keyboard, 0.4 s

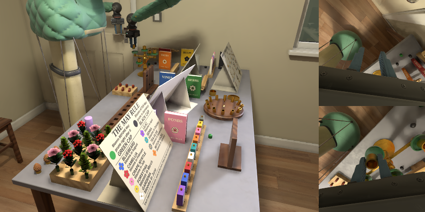R -210 511 2009, 0 100 0, 73 0 68, 27. L -367 458 2284, 1 100 0, 96 -1 28, 36. Base. Camera 750, 0 47 88, 100 0 0

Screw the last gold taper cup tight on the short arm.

R> d4 f3 s1 x10
